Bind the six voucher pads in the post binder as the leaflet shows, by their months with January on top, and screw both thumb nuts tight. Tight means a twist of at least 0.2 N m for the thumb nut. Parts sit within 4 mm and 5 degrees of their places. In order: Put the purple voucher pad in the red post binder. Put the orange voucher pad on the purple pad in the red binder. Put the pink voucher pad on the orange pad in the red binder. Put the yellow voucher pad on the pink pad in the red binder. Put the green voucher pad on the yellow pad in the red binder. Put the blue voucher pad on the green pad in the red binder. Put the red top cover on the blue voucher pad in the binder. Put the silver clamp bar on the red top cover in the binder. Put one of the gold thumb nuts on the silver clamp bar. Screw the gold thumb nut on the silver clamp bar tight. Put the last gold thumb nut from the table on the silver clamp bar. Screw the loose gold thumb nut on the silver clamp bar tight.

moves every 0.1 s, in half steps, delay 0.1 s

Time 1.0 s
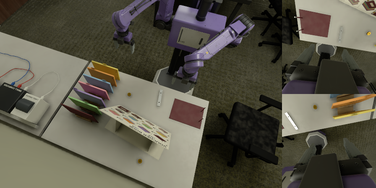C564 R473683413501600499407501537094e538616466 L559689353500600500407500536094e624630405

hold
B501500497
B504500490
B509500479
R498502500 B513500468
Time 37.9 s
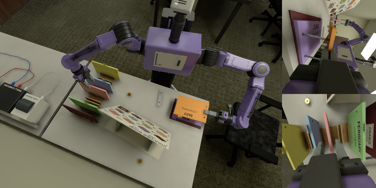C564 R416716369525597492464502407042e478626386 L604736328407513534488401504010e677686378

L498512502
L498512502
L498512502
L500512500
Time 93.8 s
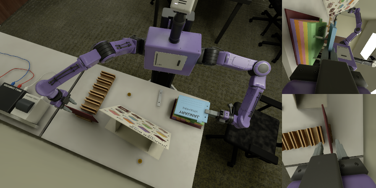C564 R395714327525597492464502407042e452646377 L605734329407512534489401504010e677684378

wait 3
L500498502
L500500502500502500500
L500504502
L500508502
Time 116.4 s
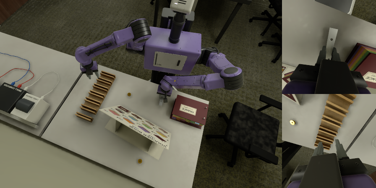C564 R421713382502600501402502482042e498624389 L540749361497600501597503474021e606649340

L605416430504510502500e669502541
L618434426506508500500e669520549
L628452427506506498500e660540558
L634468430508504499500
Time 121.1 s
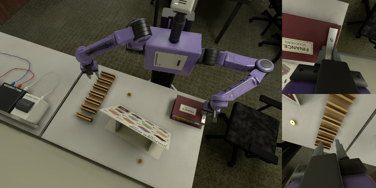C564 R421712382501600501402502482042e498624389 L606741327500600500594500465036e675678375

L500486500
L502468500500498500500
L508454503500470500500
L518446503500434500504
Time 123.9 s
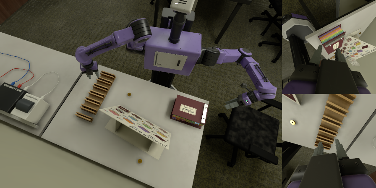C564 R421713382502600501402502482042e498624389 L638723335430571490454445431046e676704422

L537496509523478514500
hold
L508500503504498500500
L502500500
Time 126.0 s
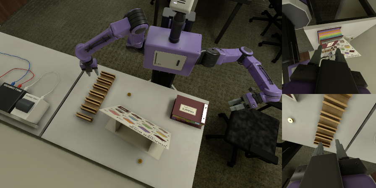C564 R419712389501600501401501487042e493619399 L640722333423564493471456415046e676701420

B497500440
L498500500 B497500432
R500500502 B497500426
L498500500 B497500420
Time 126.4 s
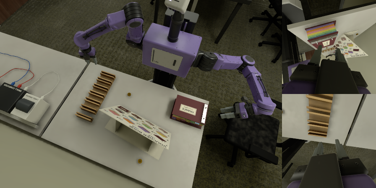C564 R414712414502600500400502504042e489619410 L621722320423564507457457421046e673701401

B496500418
B496500417
R500500502 B496500417
L500500500 B496500419
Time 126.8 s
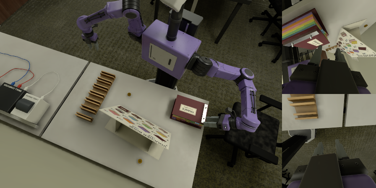C564 R414712448502600500404502527042e486619426 L594722308427564524440457433046e663701376

B496500424
B497500431
B497500439
R500500498 B497500448
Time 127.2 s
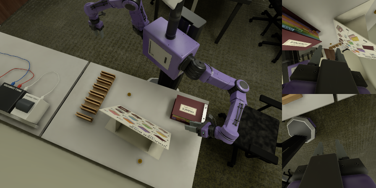C564 R420713478502600499412502547042e487619442 L567722303434564539427457447046e648701354

L502500500 B498500459
B499500471
R500500498 B499500483
R498500496 L504500498
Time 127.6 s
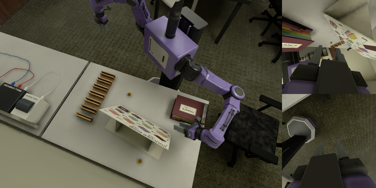C564 R426713492501600499417502556042e489619451 L553722303438564546422457455046e638701343

hold
hold
hold
hold
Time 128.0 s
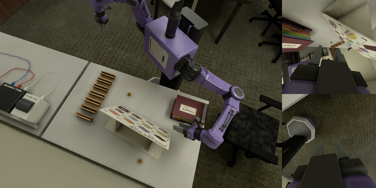C564 R427713493501600499418502557042e489619451 L553722303439564546422457456046e637701343

hold
L509502487502496500500
L519504465506490500500
L533510428512478499500
L538518394518468497500
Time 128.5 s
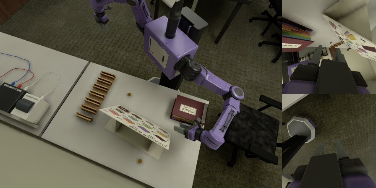C564 R426713493501600499418502557042e489619451 L554722301438563546422457454046e637700343

L520532369522460498500e470488446
L486544359526458496500e451488424
L444554362526458496500
L411558371527458494500
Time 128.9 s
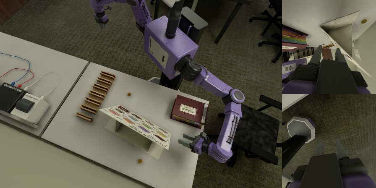C564 R427712493501600499418502557042e489619451 L558726282430559540433465435046e633698335

L388558387525460494500
L373556398525460494500
L364554412524460496500
L363554424522462496500
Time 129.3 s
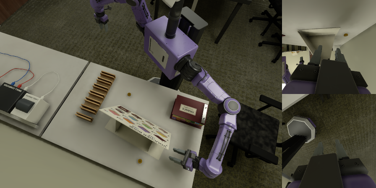C564 R426713493501600499418502557042e489619451 L542736262423555534448479417046e619692318

L372552444522466498500
L382548465520472497500
L401544487518478499500
L416538502514482499500
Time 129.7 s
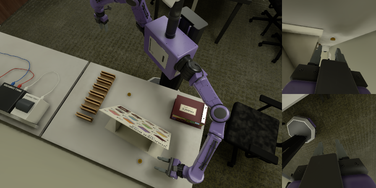C564 R426713493501600499418502557042e489619451 L520744252419552526465492407046e600686307

L437532509512488499500
L455524511508492499500
L473514508
hold
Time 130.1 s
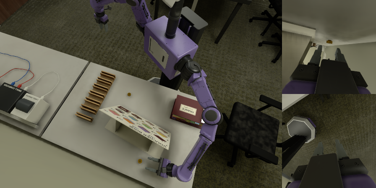C564 R426713493501600499418502557042e489619451 L508749252417550524472500404046e591686305

hold
hold
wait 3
L494502504500498500500
L488506505500494500500
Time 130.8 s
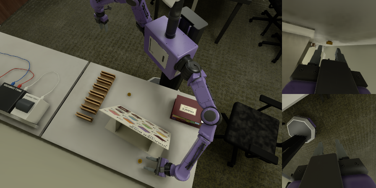C564 R426713493501600499418502557042e489619451 L507750253417550524473500404046e591686304

L475512508500486500500
L463516509502478500500
L455520511502480502500
L455520511500486500500
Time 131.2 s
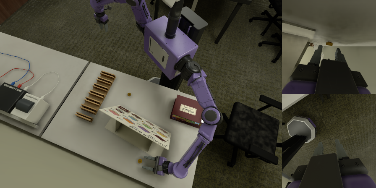C564 R426713493501600499418502557042e489619451 L503752254416550519479500402046e592685305

L463518507
L473514506
L484508503
hold
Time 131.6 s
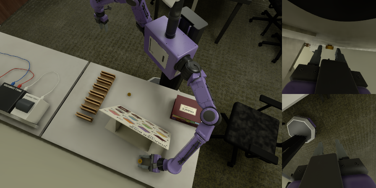C564 R426713493501600499418502557042e489619451 L496755255415550514485501401046e589686304

L498500500
L500500500500500500460
L500500500500500500460
L500500500500500500465
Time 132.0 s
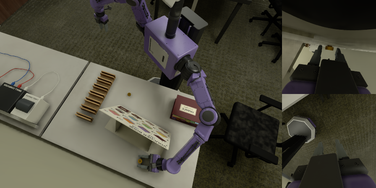C564 R426713493501600499418502557042e489619451 L496755255415550513485501401035e589686304

hold
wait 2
L508488499
L518474497500502502500
L538460495502504504500
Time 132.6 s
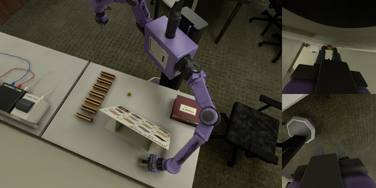C564 R426713493501600499418502557042e489619451 L496755255415550513485500401025e589686304

L559452492502506504500
L588450497502508504500
L612452504502508504500
L633452514502508504500
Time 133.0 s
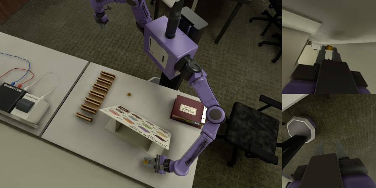C564 R426713493502600499418502557042e489619451 L507747254414548516482501402025e596685306

L643452523500508502500
L646452531498508500500e611548572
L648454539498508498500
L645450549498508496500
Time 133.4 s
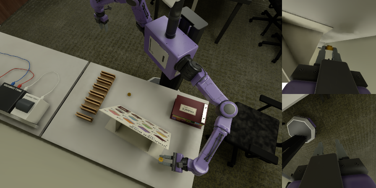C564 R427713493501600499418502557042e489619451 L530739258414547519478500402025e616692316

L636444562498508496500
L610440584500510496500
L581438598500510496500
L547446594502510496500
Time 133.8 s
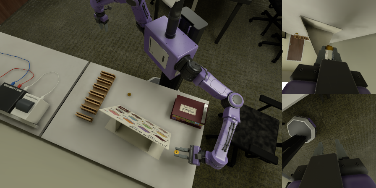C564 R427712493501600499418502557042e489619451 L551730268416549521475499403025e630697331

L525460574502508498500
L509478545
L503490520502504500500
hold
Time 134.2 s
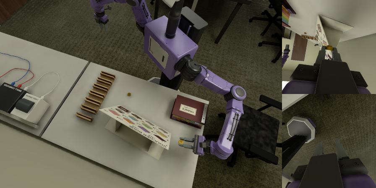C564 R426713493501600499418502557042e489619451 L555724280417550525471500404025e637697341

hold
hold
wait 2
B498500503
B493500514
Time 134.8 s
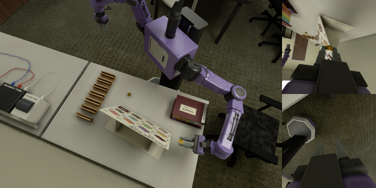C564 R426713493501600499418502557042e489619451 L555724280417550526471501404025e637697342

B485500531
R502498500 L508498503 B478499548
L510498503 B472498560
R502498498 B468498569
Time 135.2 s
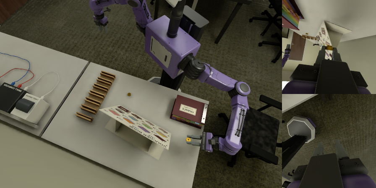C564 R426713486502600499414502550042e492619449 L571724284416551520478501402025e649696351

B465498572
L500498502 B465498572
B467498569
B471498562
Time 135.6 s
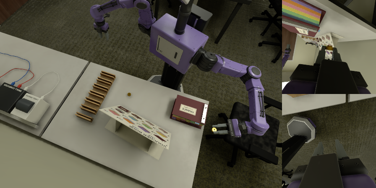C564 R430713467502600500405502532042e502619445 L613724299414550502498501400025e674696381

B476499550
R498502500 B483499534
L494500498 B492500517
R496502502
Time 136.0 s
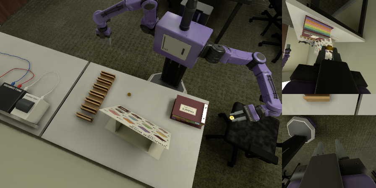C564 R435712455501600500402501517042e509619444 L641724316414550489513501401025e689697406

L492502495
hold
hold
L502498502
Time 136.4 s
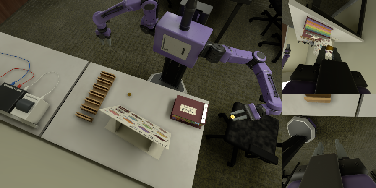C564 R435713454502600500401502517042e509619444 L641724316414550489514501401025e690696407

hold
hold
L484500501
L466502501
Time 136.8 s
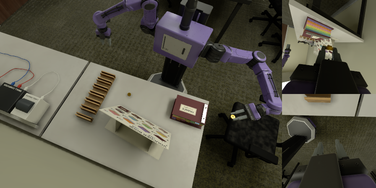C564 R435713454502600500401502517042e509619444 L641724317414550488514501401025e690696407

L430504503
L399506505
L377506505
L371506505500498502500e498502478
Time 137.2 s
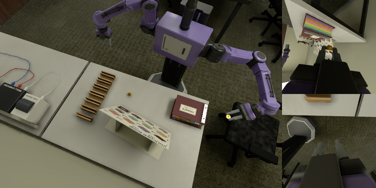C564 R435713454502600500401502517042e509619444 L632725317414550489514501401025e690696406

L383506505e498504478
L399506507e498502478
L419506508e497500480
L433508507
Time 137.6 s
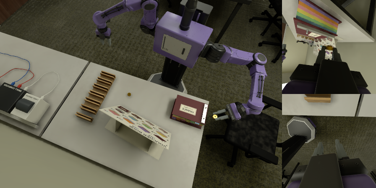C564 R435713454502600500401502517042e509619444 L612726317414550488514501401025e690696403

L450512504500498500500
L464518503
L480522503
L490522501500498500500
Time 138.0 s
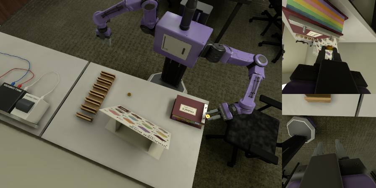C564 R435713454502600500401502517042e509619444 L603728318414550487515501401025e689696399

hold
hold
L500502500
hold
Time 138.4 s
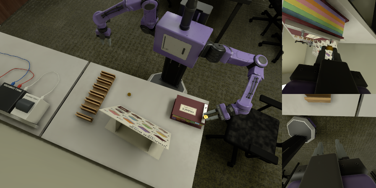C564 R435713454502600500401502517042e509619444 L601731318414550487516501401025e689696399

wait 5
L500502500
L498504500498500500500
L498506500
L498506500
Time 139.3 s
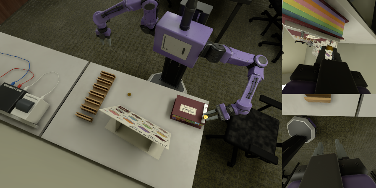C564 R435713454502600500401502517042e509619444 L601731318414550487516501401025e689696399

hold
L500504500
L500504500
L500506500
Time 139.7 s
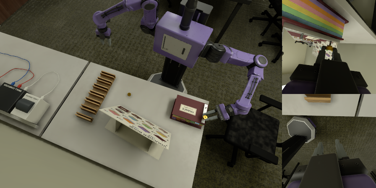C564 R435713454502600500401502517042e509619444 L601732318414550486516500401025e689696399

L500508500
L500508500
L500508500500504500500
L500506502500508500500
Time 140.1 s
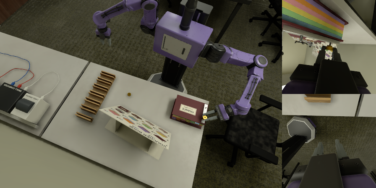C564 R435713454502600500401502517042e509619444 L601733318414550486516500401025e689696399

L500506502500518500500
L500506502500524500500
L500506502500534500500
L500506502500540500500
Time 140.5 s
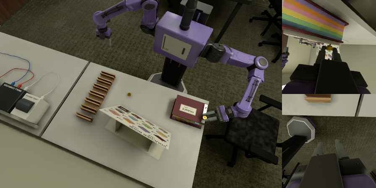C564 R435713454502600500401502517042e509619444 L601734319413550495506500400025e688696396

L498504502500546500500
L498504502500546498500
L498504502500548498500
L500504502498548500500
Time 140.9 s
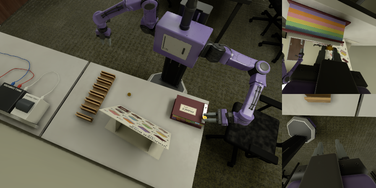C564 R435713455502600500401502517042e509619444 L602735319415550518480501402025e686693385

L500504502498548500500
L500504502498546500500
L498504502498546500500
L498504500498544500500
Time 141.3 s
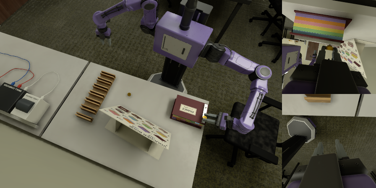C564 R435713455502600500401502517042e509619444 L602735320423550541453500411025e680689373

L498504500498540500500
L498504500498532500500
L498504500498522500500
L498504498498512500500
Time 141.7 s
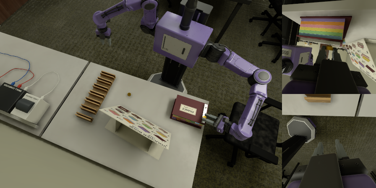C564 R435713455502600500401502517042e509619444 L602735320434550557435500424025e673685363

hold
L498504498
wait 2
L500500498500500500500
hold
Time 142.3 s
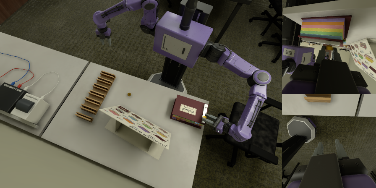C564 R435713455502600500401502517042e509619444 L602735320437550559432500427025e671684360

hold
hold
L500500500500500500500
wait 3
L500500500500500500515
L500500500500500500511
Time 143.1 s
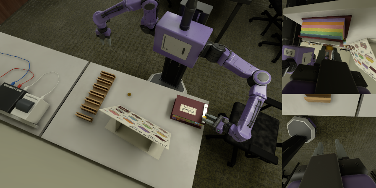C564 R435713454502600500401502517042e509619444 L602735320437550560432500427025e671684360

hold
hold
L500500500498500498500
L498502500493498491500
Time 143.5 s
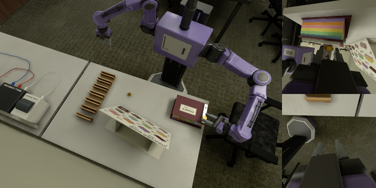C564 R435713454502600500401502517042e509619444 L603735320437550560432500427036e671684360

L496502500483496483500
L496500502472496470500
L498496504461494457500
L500496504452496448500
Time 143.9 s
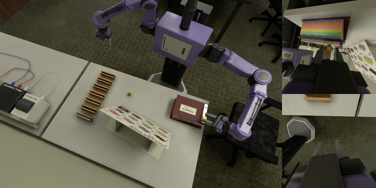C564 R435713454502600500401502517042e509619444 L602735320441559555433501426036e673685363

L502498500448496444500
L504502496446498442500
L507506492448498440500
L509508491448500442500
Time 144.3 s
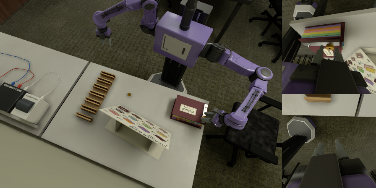C564 R435713455502600500401502517042e509619444 L602735321463587533434500424036e676685367

L509510491452500444500
L509508493461500457500
L506506494472500468500
L504504496483500483500
